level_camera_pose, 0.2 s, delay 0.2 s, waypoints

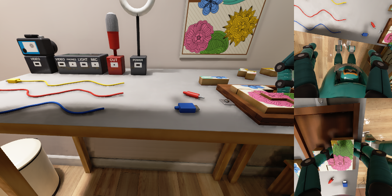R 275 96 188, 0 100 0, -7 0 -100, 46, tips 0 -32 145, 12 32 146, -12 32 146. L -67 -111 181, 0 100 0, 100 0 7, 126, tips 0 75 145, 12 -74 147, -12 -74 147. Base. Camera 908, 0 45 89, 100 0 0
R569524297500600500493500400046t500500500i500500500m500500500 L483472295500600500600500507126t500500500i500500500m500500500 B500500500

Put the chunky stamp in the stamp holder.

R568524297500600500493500400031t500513497i500490498m500489498
